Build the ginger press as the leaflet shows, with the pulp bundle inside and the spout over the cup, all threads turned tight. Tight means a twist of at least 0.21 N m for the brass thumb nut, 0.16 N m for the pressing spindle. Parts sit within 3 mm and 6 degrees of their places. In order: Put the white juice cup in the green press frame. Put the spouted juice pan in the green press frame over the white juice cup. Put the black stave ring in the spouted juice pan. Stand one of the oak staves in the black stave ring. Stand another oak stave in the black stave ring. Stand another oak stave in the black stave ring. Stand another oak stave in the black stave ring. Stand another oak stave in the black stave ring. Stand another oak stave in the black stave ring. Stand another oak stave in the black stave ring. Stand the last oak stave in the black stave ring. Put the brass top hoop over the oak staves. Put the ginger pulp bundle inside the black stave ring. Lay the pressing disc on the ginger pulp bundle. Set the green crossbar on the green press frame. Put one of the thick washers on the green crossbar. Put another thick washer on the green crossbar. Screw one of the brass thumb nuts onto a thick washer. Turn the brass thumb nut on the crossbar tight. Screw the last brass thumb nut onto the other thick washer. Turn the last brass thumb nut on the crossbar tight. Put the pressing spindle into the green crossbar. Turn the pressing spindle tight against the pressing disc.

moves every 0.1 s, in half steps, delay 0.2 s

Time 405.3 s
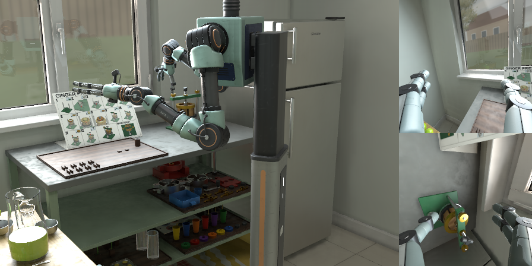C515 R453592861485587547444453568100t500441646i512558647m488558647e526578806 L391567685409492540538518591126t500575645i512426647m488426647e510601627

hold
hold
hold
hold
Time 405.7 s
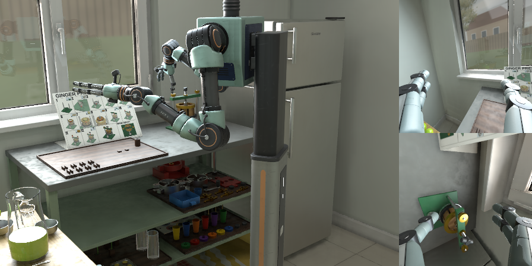C515 R452592861485587547444453568100t500441646i512558647m488558647e526578806 L391567685409492540538518591126t500575645i512426647m488426647e510601627

hold
hold
hold
hold
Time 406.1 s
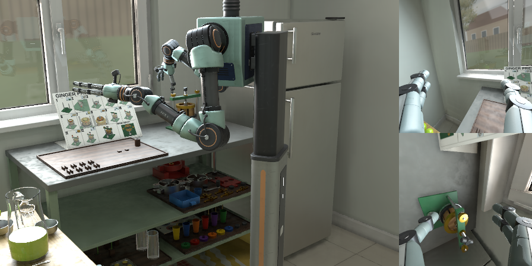C515 R452592861485587547444453568100t500441646i512558647m488558647e526578806 L391567685409492540538518591126t500575645i512426647m488426647e510601627

done
